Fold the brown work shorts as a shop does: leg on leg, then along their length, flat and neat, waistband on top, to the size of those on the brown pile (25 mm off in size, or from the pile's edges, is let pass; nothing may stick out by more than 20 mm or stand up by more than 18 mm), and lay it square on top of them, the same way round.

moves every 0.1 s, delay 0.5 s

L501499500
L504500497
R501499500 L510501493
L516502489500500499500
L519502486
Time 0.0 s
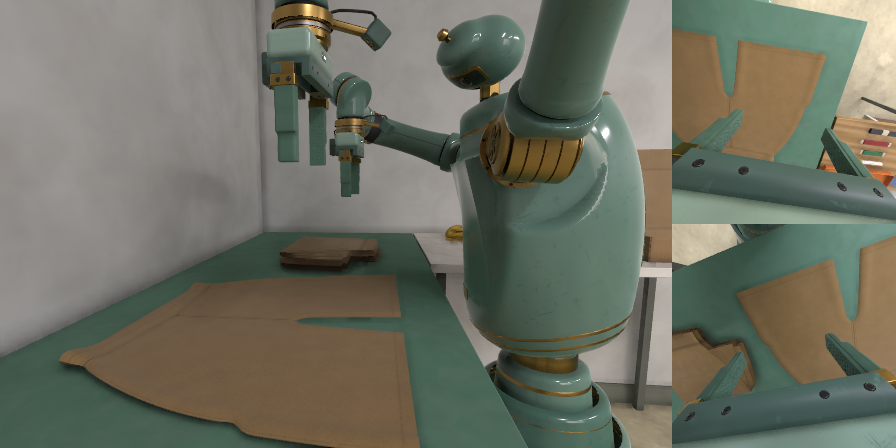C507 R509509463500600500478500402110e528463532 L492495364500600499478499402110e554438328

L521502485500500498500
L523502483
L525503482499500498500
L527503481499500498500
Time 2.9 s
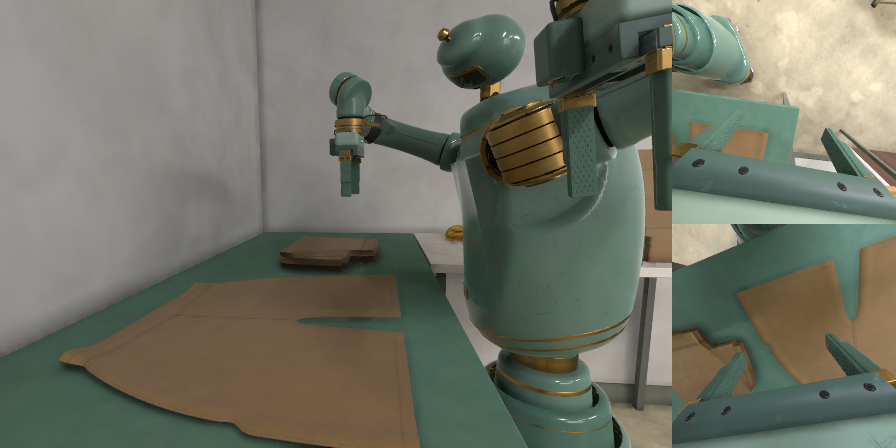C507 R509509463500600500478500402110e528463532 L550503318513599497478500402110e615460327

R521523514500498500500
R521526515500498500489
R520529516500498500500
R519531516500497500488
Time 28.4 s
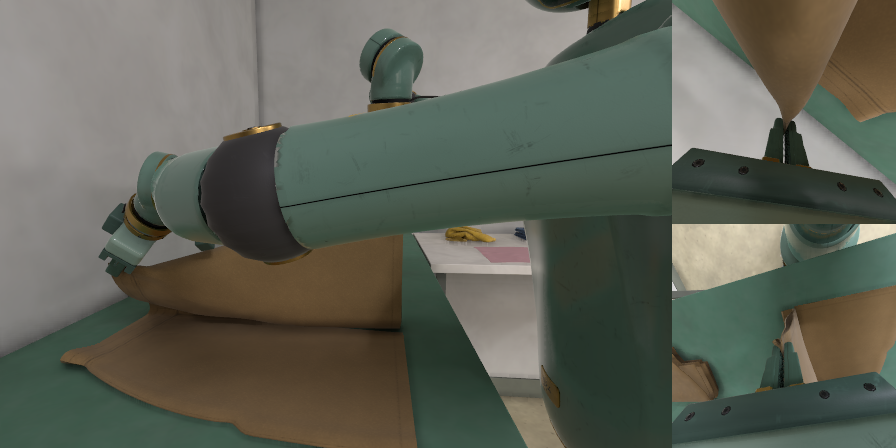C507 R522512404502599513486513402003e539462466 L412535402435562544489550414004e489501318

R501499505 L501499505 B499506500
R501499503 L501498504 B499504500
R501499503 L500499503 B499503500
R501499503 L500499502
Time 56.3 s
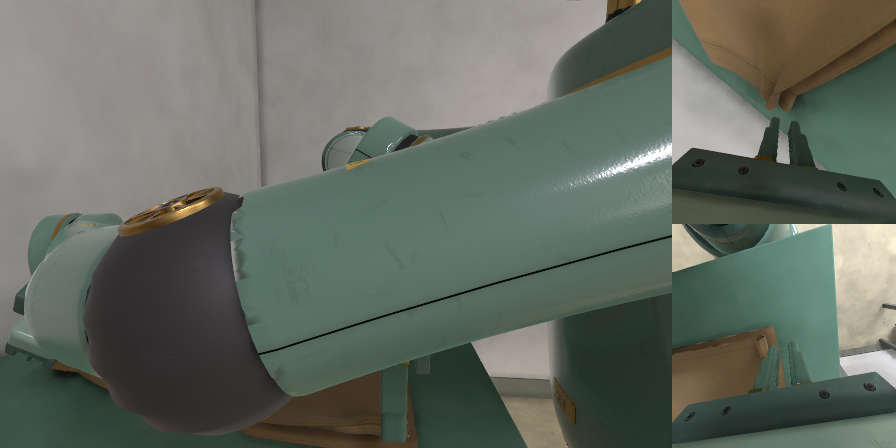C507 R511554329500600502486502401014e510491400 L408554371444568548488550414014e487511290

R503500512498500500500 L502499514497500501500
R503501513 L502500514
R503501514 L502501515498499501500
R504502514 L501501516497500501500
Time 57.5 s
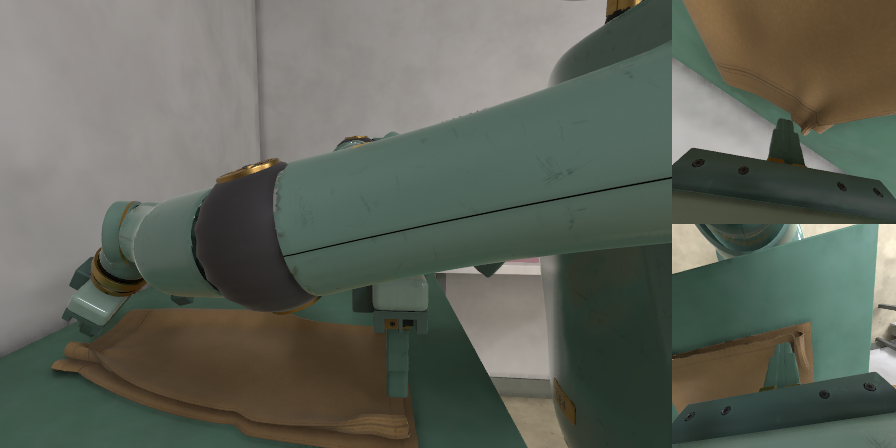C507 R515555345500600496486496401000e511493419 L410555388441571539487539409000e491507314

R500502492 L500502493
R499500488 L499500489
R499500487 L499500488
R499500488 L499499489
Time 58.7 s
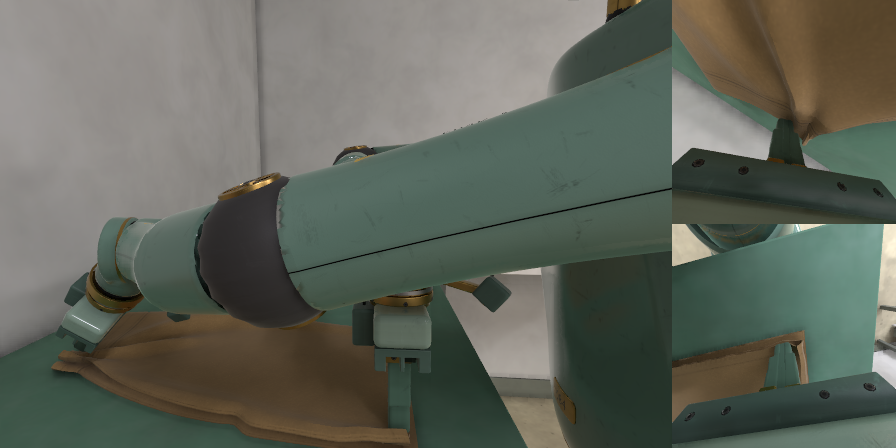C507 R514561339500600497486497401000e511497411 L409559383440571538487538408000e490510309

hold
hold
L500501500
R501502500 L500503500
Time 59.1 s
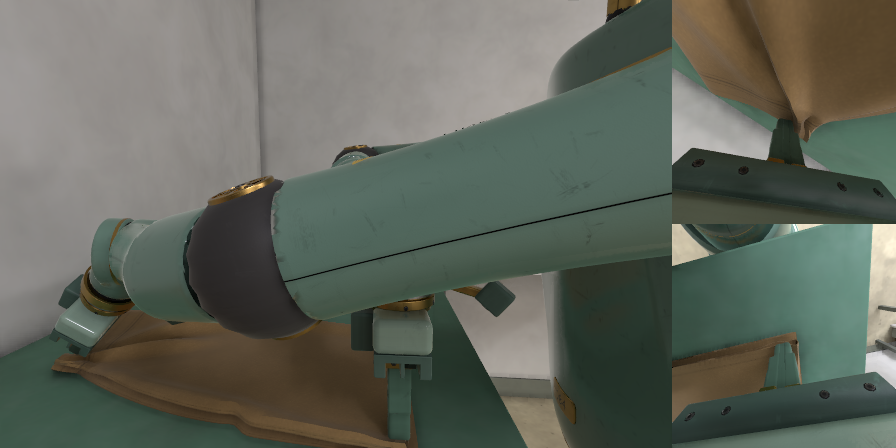C507 R514561337500600497486497401000e511497410 L409559382440571538487538408000e490510307

R501503500 L501504500
R500503499 L501504500
R500503499 L501504500
R501502500 L500504500
L500504500
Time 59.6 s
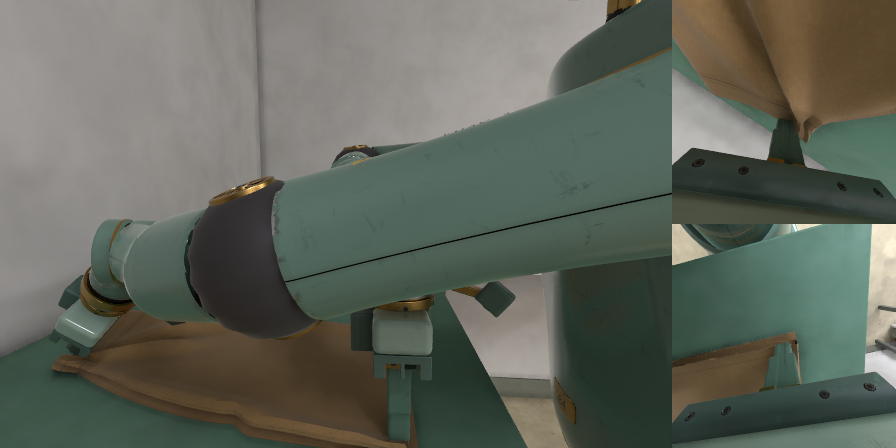C507 R514562337500600497486497401000e511497410 L409560382441571538487538408000e490510308

R500502500
hold
hold
R500502500
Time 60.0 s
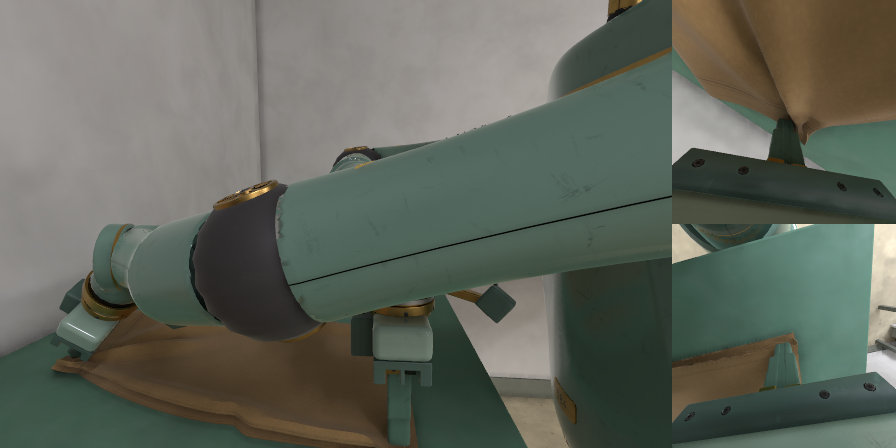C507 R514563336500600497486497401000e511498410 L409561382440570538487538408000e491511308

hold
hold
R500503500
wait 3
R500500500 L500502500
R500499500 L500500500
R500499501 L501500501
L501500502
R501500502 L501500504
R501500503 L501500505
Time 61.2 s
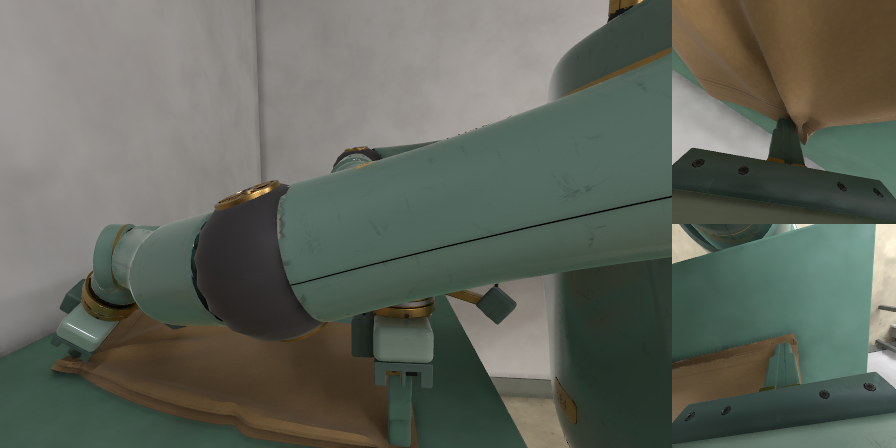C507 R514563336500600497486497401000e511498410 L409561382440570538487538408000e490511308

R500500503 L501500505
R500500503 L501500505
R501500503 L502500506
R501500503 L501500506
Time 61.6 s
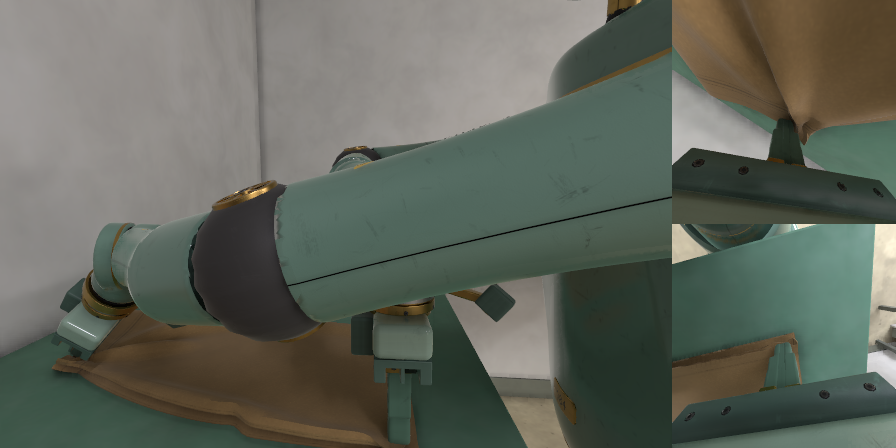C507 R514562337500600497486497401000e511498410 L409560382440571538487538408000e491511309

R501500503 L501500506
R500500503 L502500507
R500500503 L501500506
R501500503 L501500506
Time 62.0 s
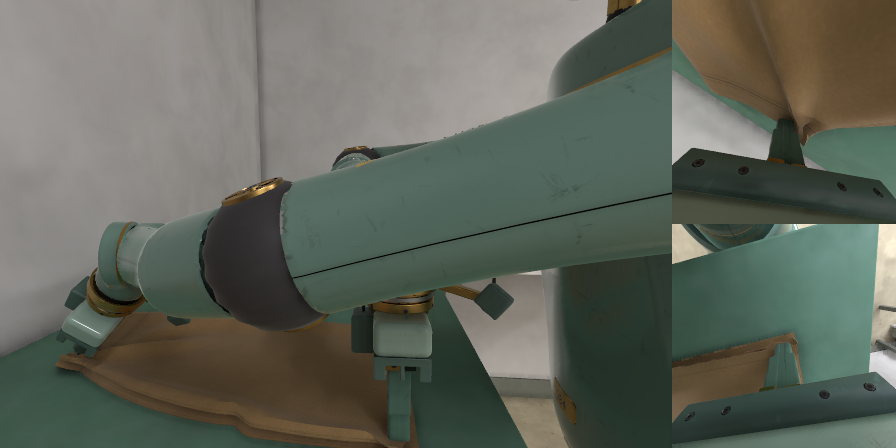C507 R514562338500600497486497401000e511497411 L410560384440571538487538408000e491510312

R501500503 L501500505
R501500503 L501500505
L501500504
R500500502 L501500504
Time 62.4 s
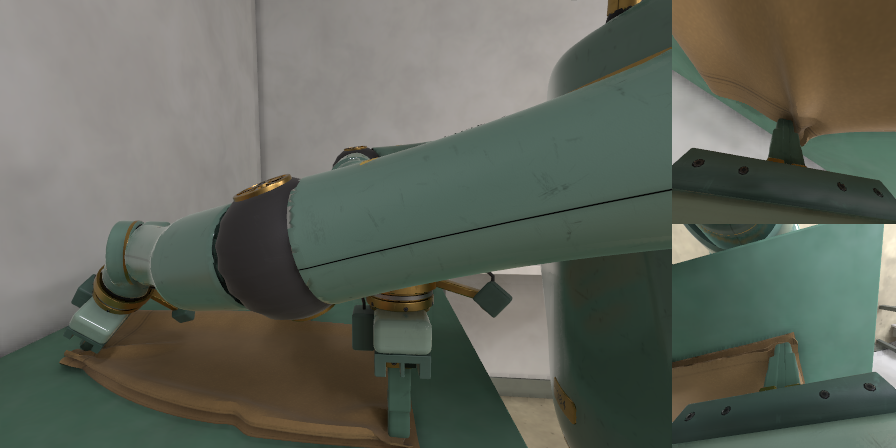C507 R514562339500600497486497401000e511497413 L410560387440571538487538408000e493510315

hold
hold
hold
hold
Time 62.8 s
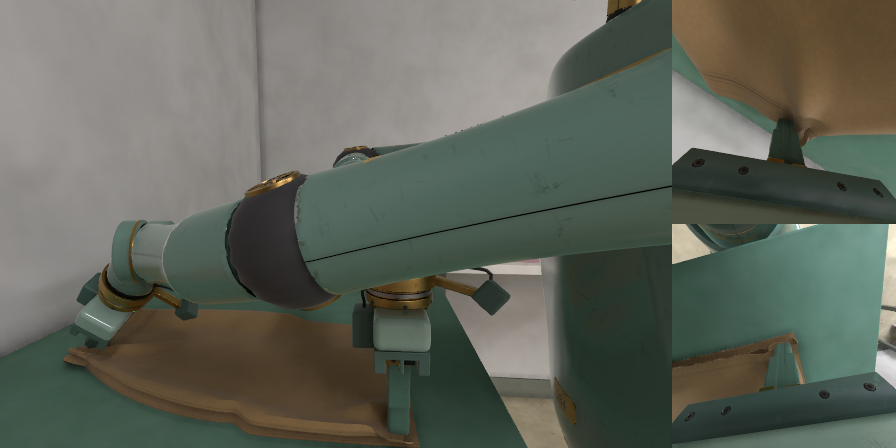C507 R515562340500600497486497401000e511497414 L410560389441571538487538408000e494509318

R501496500500500500514 L501495500500500500514
R501491500500500501509 L501490500500500500509
R500487500 L501485498
R500485501500500500510 L503483498500500500510
R500483502 L504482497499500499500
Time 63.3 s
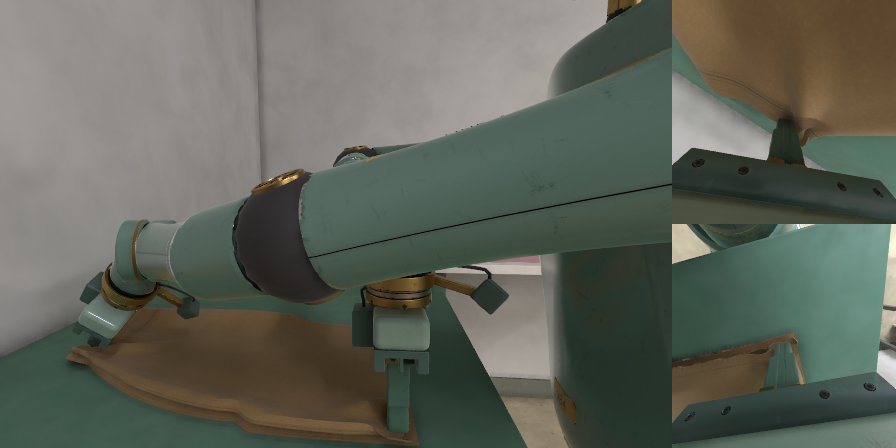C507 R514562341500600497486497401000e511497414 L410560390440571538487538408000e494509319

R501482503501500500519 L505482497498501497509
R500482505502500500500 L507481496498502495500
R499482507502500500510 L509481493499502495510
R497483510 L510482492499502495500
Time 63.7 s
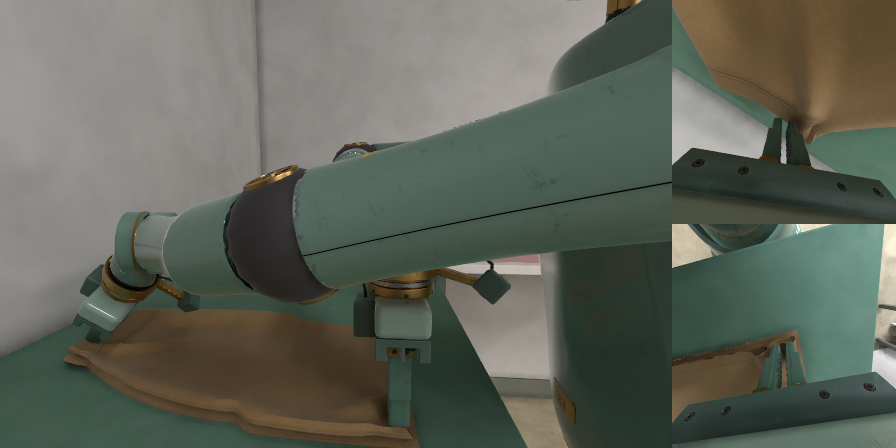C507 R514558341499600496486496401008e511494414 L411556390440571538487538408009e492508315

R497483512501500500508 L511483492498502495508
R497485513e502493512 L512485493498502495500e495490488
R497487513501500499505 L511487492498502495505
R497489512 L510489492499502496500
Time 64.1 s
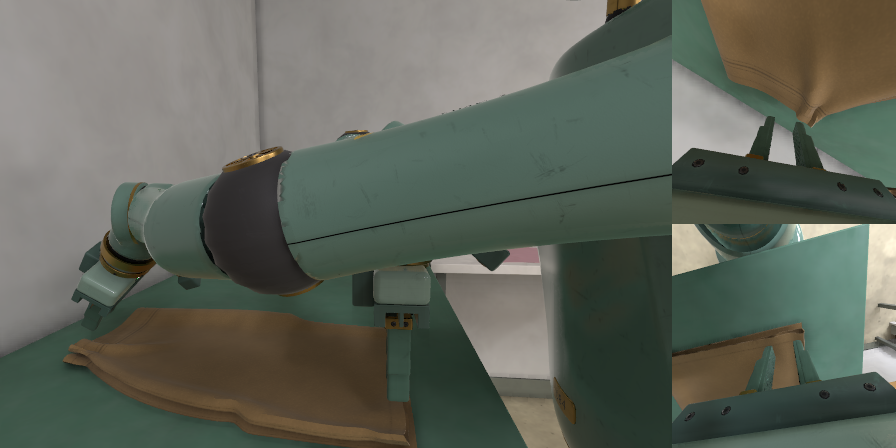C507 R514551343499600498486498401037e511488416 L413548388444574537487536408037e490505311

R498491510501500500500 L509491494499501497500
R500495506 L506495496499500498500
hold
hold
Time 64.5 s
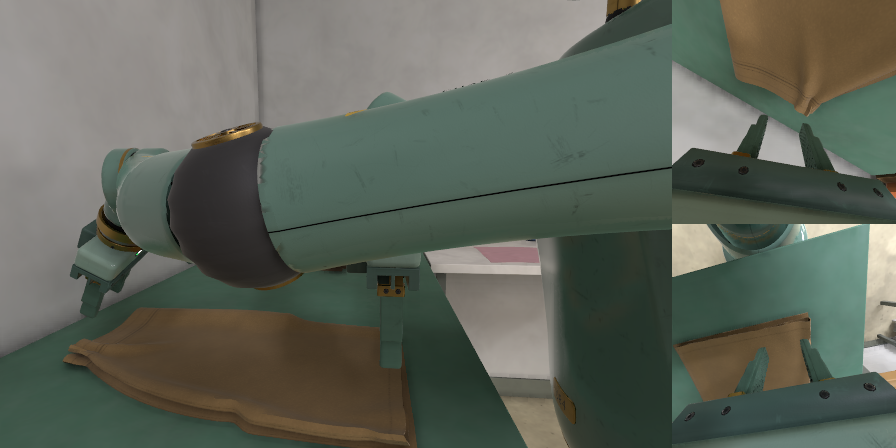C507 R513545347499600499486499401045e512485419 L417542385450578537487535407045e488502307

hold
hold
L500500499
L500500497 B500498500
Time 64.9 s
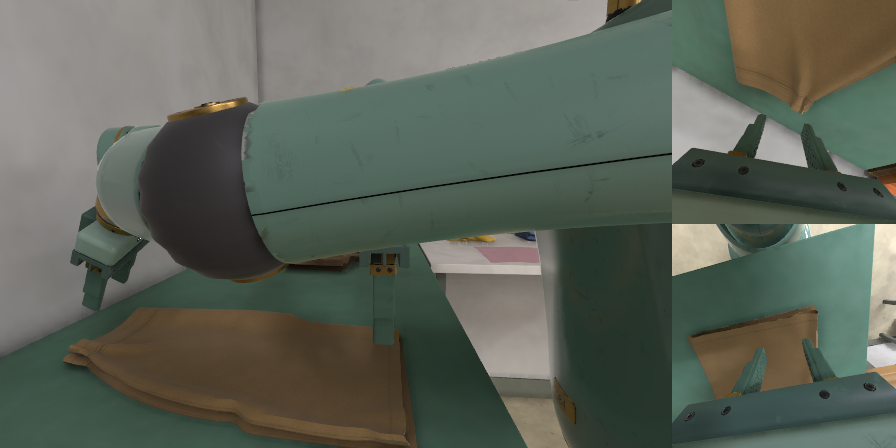C507 R512541351500600500486500401050e513482423 L420538382454581536487534407050e487500303

L501500495 B501496500
L501499495 B501495500
L500499493 B501493500
L501499492 B502492500
L501500491 B502491500
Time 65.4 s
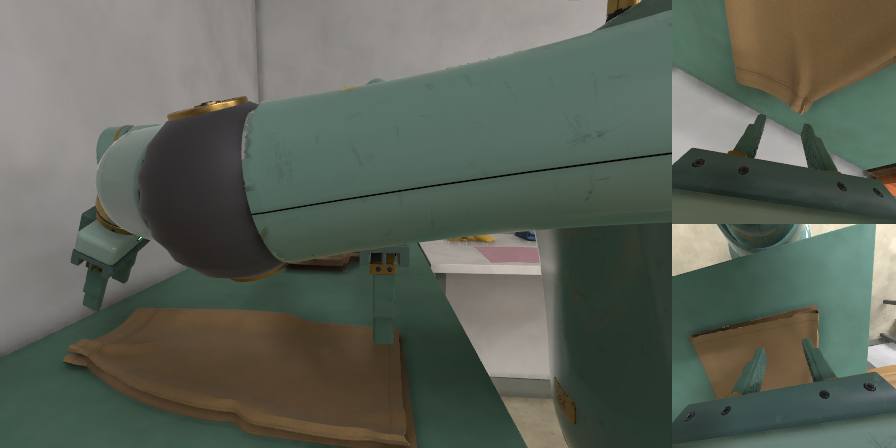C507 R512541351500600500486500401050e513482424 L420539382454581536487534407050e487500303

L500500489 B502490500
L501499488 B502488500
L501499488 B503487499
L501500487 B503486499
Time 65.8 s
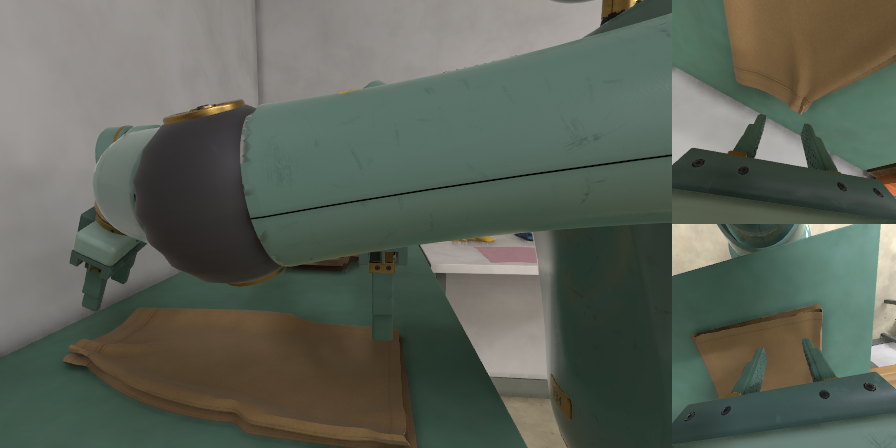C507 R512541354500600500486500401050e513482427 L420538382454581536487534407050e486501302

L500500485 B503486500
L501499484 B503485500
L501499483 B503484500
L500500484 B503484500
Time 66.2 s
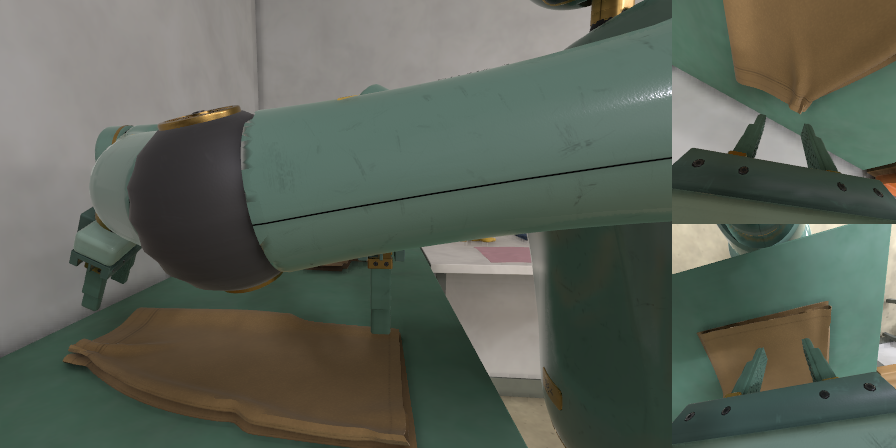C507 R512541359500600500486500401050e513482432 L420539382454581536487534407050e486502302

L500499483 B503484500
L501499483 B504484500
L501499483 B504483500
L500500485 B503483499
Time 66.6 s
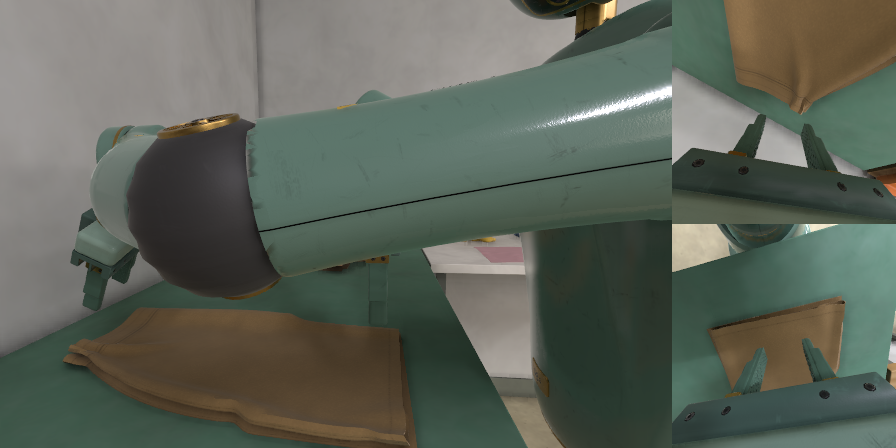C507 R512541365500600500486500401050e513482438 L420538382454581536487534407050e486503302

L501500485 B503484499
L501499484 B503485500
L500500484 B503485500
L500500486 B503486500
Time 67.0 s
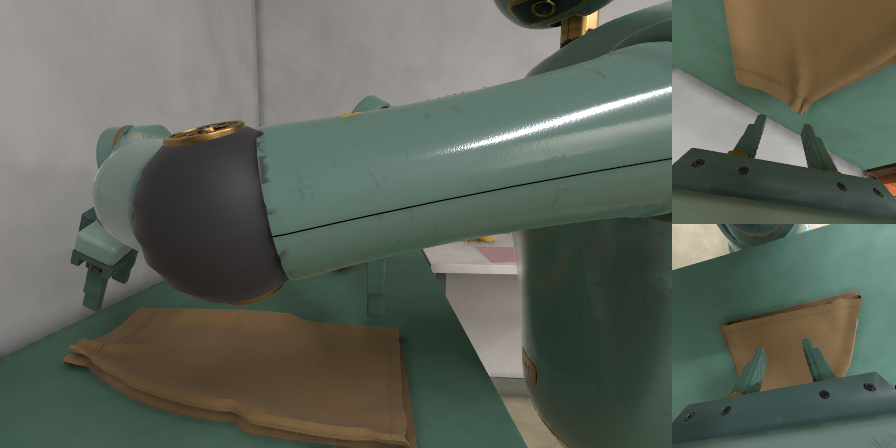C507 R512541372500600500486500401050e513482446 L420538382454581536487534407050e486503303

L501499487 B503486500
L501499487 B503487500
L501499487 B502489500
L501499490 B502490500
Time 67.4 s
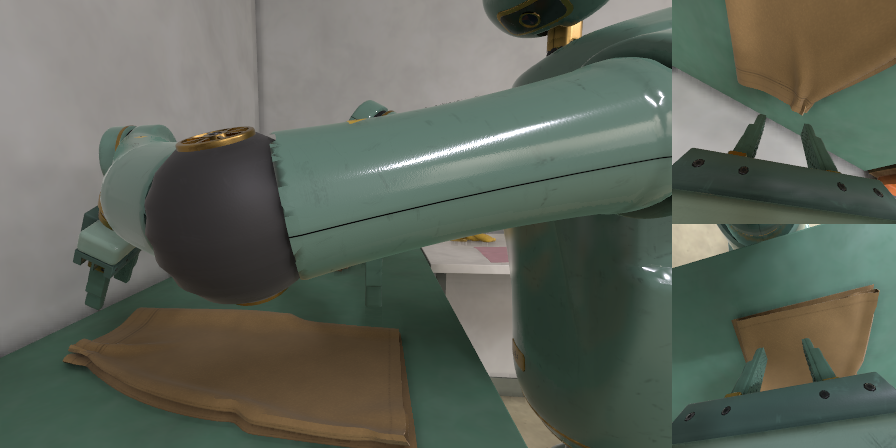C507 R513541379500600500486500401050e513482452 L420539382454581536487534407050e487504304

L501499491 B502491500
L500500493 B502492500
L500500494 B501494499
L500499495 B501495500
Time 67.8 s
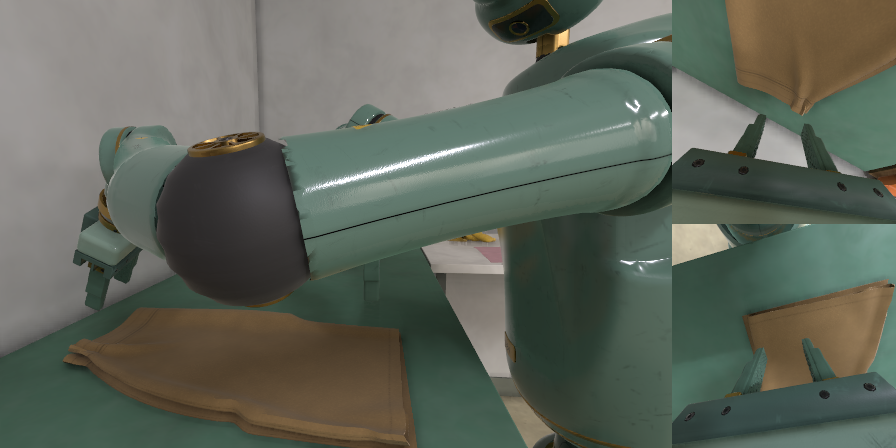C507 R513541386500600500486500401050e513482458 L420539382454581536487534407050e488504305

L501499496
B500498500
L500500495
L500499494500499500500 B500500498
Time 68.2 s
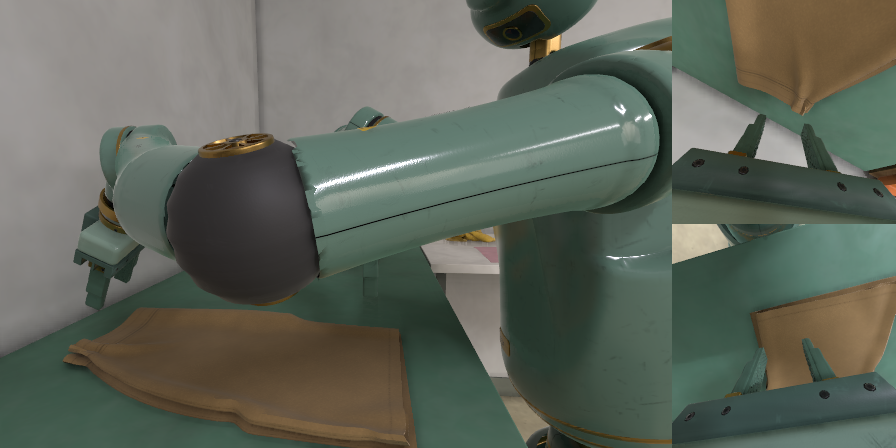C507 R513541389500600500486500401050e513482462 L420539383454581536487534407050e489504306

L500499492 B500501495
L500500490500499500500e502496492 B500500493
L501499488500498500500 B500500491
L502499486500497500500 B500500489
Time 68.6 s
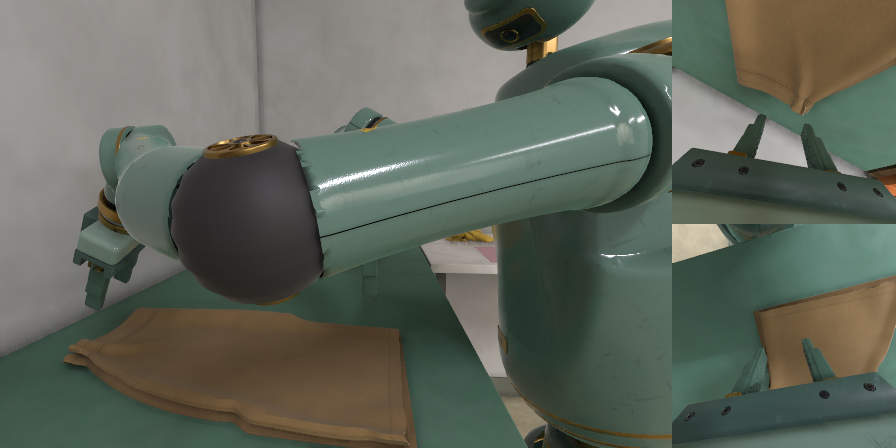C507 R513541390500600500486500401050e514482463 L420539383454581536487534407050e489505305

L501500482500497500500 B500500486
L500500479500497500500 B500500484
L501499478500497499500 B500500483
L502499476500496499500 B500500482
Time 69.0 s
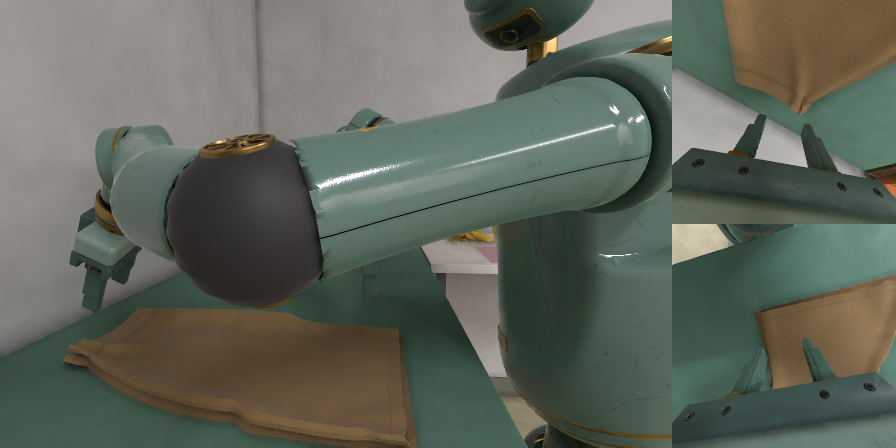C507 R513541392500600500484500401050e515482464 L420539381454581536487534407050e489503304

L501499474500496500500 B500500480
L501499473500496500500 B500500478
L501499472500495500500 B500500478
L501500470500495500500 B500500477
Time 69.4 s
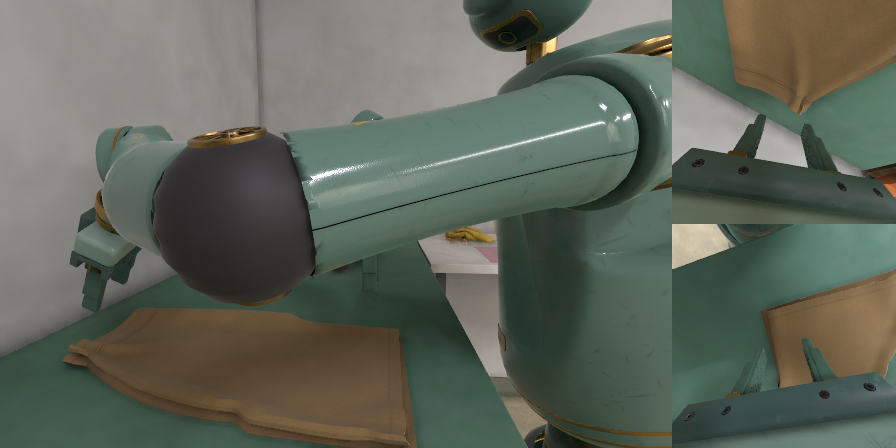C507 R514541396500600500480500402050e519482468 L420539381454581536487534407050e487503303

L501500469500495500500 B500500476
L502499469500495500500 B500500476
L502499469500495500500 B500500476
L501500470500496500500 B500500477
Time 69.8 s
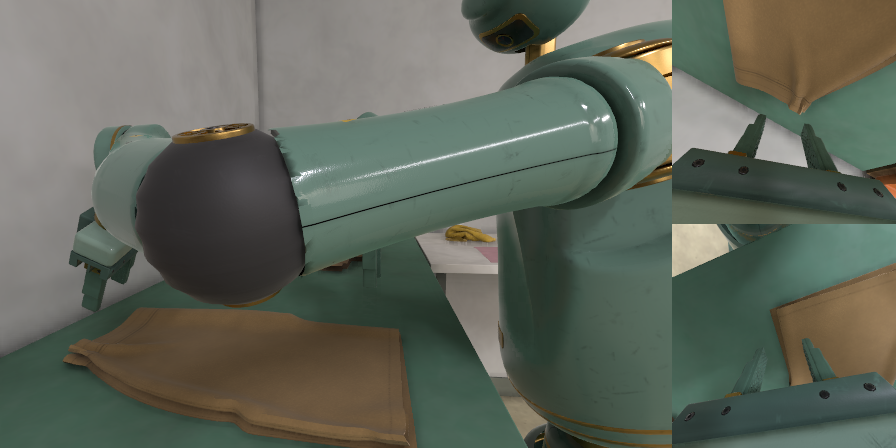C507 R515541401500600500474500403050e525482473 L420538381454581536487534407050e486503302

L501500470500496500500 B500500477
L501499471500495500500 B500500477
L501499473500495500500 B500500478
L501500474499496500500 B500500479
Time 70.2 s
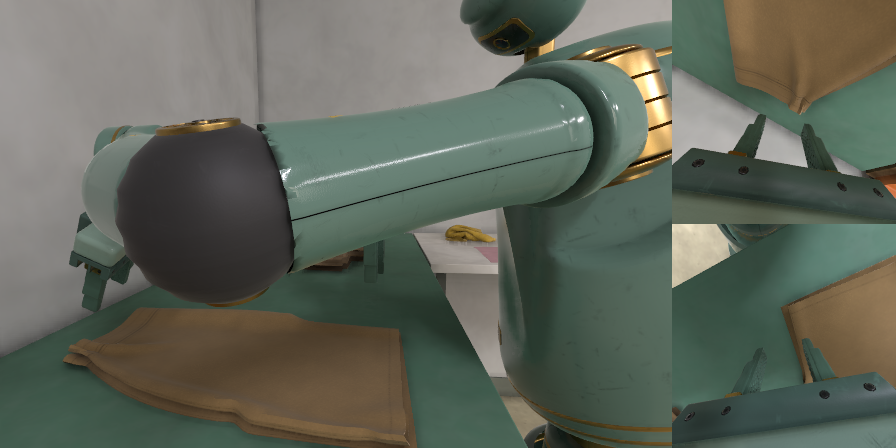C507 R517541407500600500467500405050e532482479 L420538381454581536488534407050e484502300

L501500476499497500500 B500500481
L501499478500497500500 B500500483
L501499480500497499500 B500500485
L501500483500497499500 B500500486
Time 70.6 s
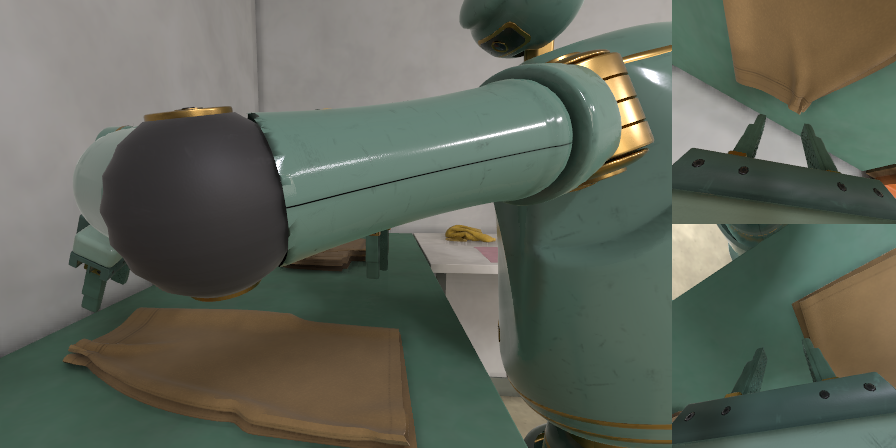C507 R519541413500600500461500408050e539482483 L420538381454581536488535407050e484501300

L501500486500497500500 B500500488
L501499488 B500500491
L501499491500499500500 B500500493
L500499494 B500500495
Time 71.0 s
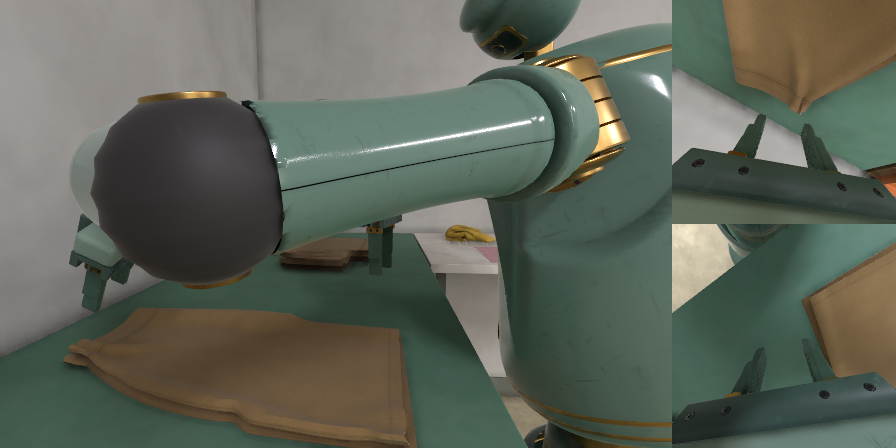C507 R521541418500600500456500410050e544482486 L420538381454581536487534407050e483499300

hold
hold
hold
L500500500499503500503
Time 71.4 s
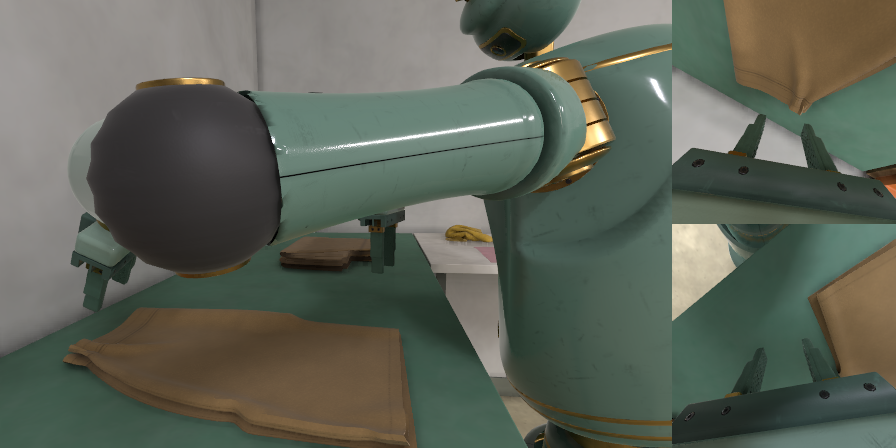C507 R522541420500600500453500412050e547482488 L420539381454581536487534407050e483498300

L500501501498505500500
L500501501497506500495
L500501501497507500493
L499501501497508500500
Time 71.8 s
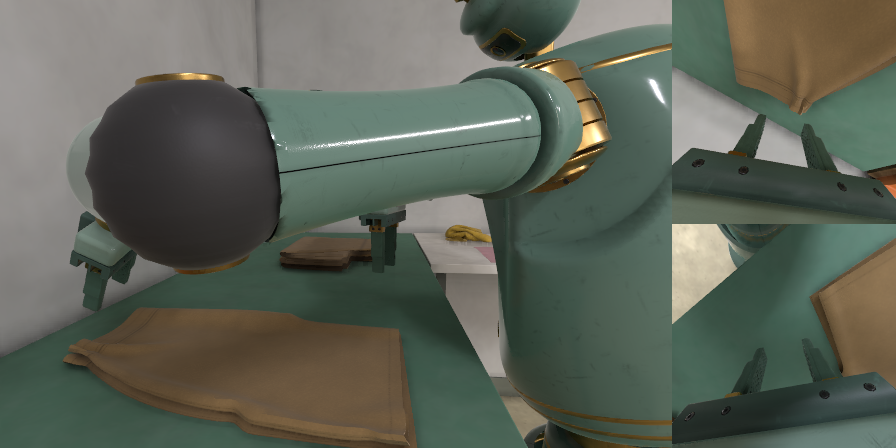C507 R522541421500600500452500412050e548482488 L420539381455581536487534407050e483498300

L499501500496509500500
L499502500496509500500
L499502501496509499497
L499502501496510499500
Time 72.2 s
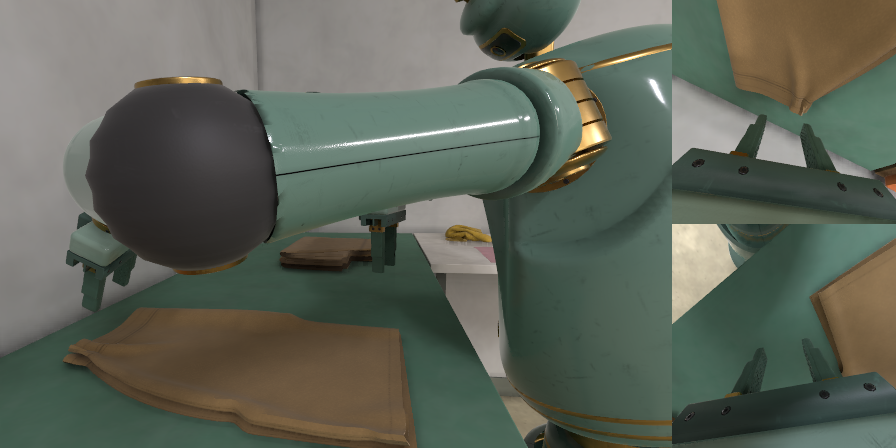C507 R522541421500600500452500412050e548482488 L420539382458583537479530407046e482498301

L498502501495511500500
L498502501495511500500
L499503501495512500496
L499503501495512500500
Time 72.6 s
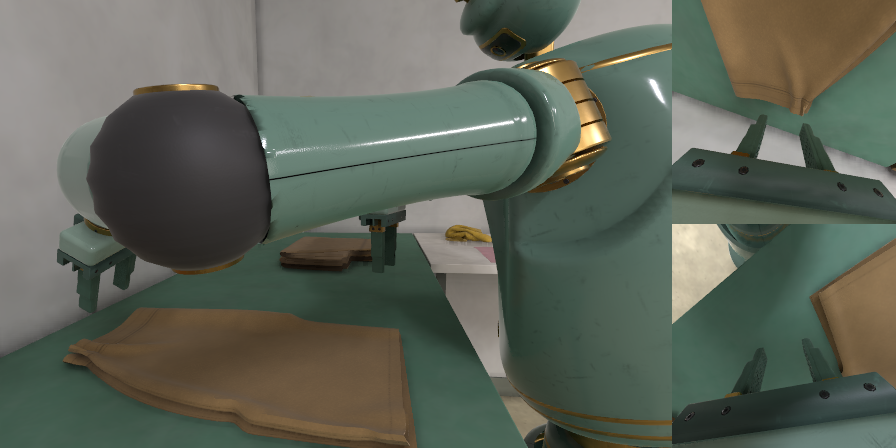C507 R522541421500600500453500412050e548482488 L419540382463585537467525409043e481499302

L499503500495512500500
L499502501495512499500
L498502501494513499496
L498503500494513500500
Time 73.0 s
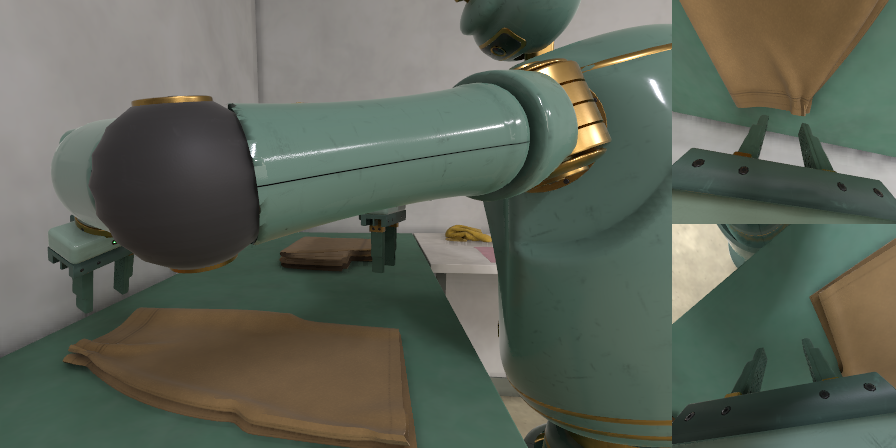C507 R522541421500600500452500412050e548482488 L418541383469588537454520414039e480499305

L498504500494513500500
L498503500494513500500
L498503501494514500495
L498503501494514500500
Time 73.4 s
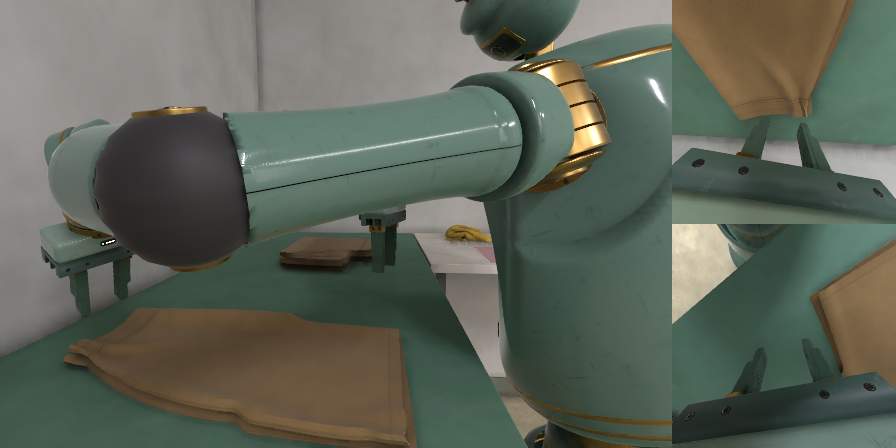C507 R522541421500600500452500412050e548482488 L417543383478591534436513424035e477500310

L498503500494513499500
L498503500494513499500
L498503500494513500496
L498502500494513500500
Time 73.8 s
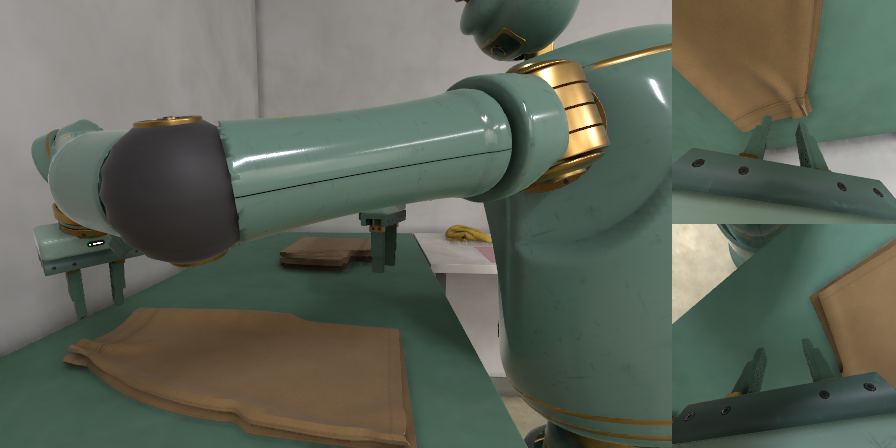C507 R522541421500600500452500412050e548482488 L416545383484594530422507438030e475500315

L498502500494513500500
L498503500494513500500
L498503500495512500496
L498502500495512500500
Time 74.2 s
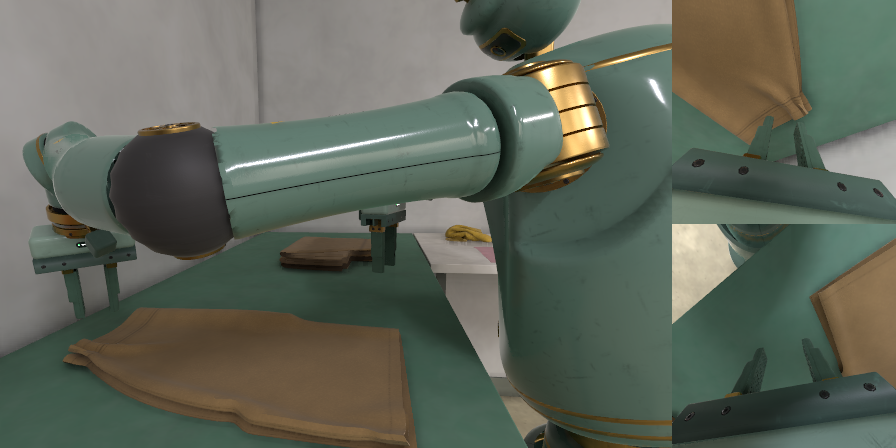C507 R522541421500600500452500412050e548482488 L415547383491597524411503454026e473501321

L498502499495512500500
L498502500495511500500
L498502499495510500497
L498502500495510500500
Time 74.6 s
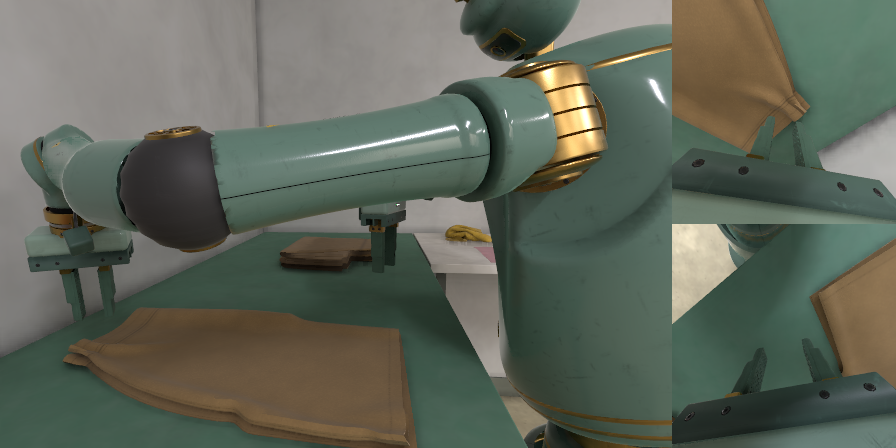C507 R522541421500600500452500412050e548482488 L414548383495598518404500472022e472501327

L498501500496510500500
L499501500496509500500
L499501499496508500497
L499502499496508500500
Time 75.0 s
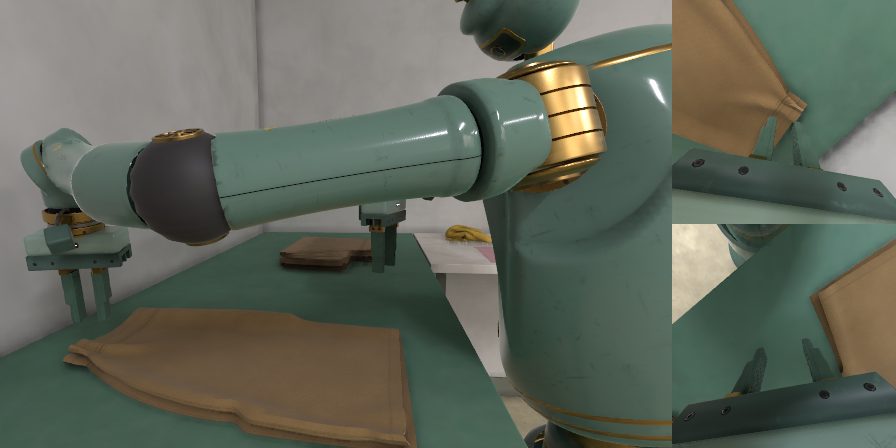C507 R522541421500600500452500412050e548482488 L413549383498599511401499489019e471500332

L498501500497508500500
L498501500497507500500
L499500500497506500500
L500500500
